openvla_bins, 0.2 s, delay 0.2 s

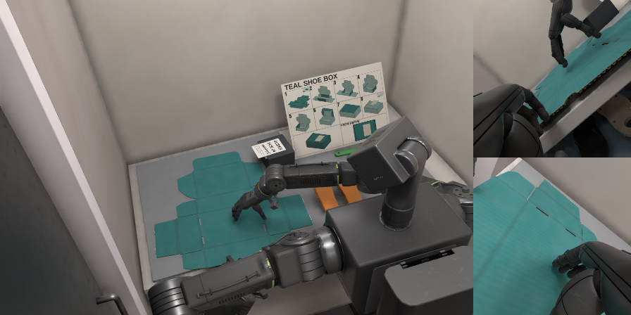R 46 208 1510, 10 74 66, -99 4 10, 81, tips 12 -10 103, 17 89 104, 3 89 105, -11 90 102, -23 88 86. L -15 370 1388, -4 36 93, 27 90 -33, 26, tips 14 -13 91, 13 -66 91, 5 -37 63, -8 -34 55, -18 -33 50. Base. Camera 1203, -9 -74 -67

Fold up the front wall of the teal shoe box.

127 129 131 128 128 128 255 128 128 128 128 128 128 128 128 128 128 128 128 128 128 128 128 128 128 128 128 128 81 128 128 128 128 128 128 128 128 128 128 128 128 128 128 128 128 128 128
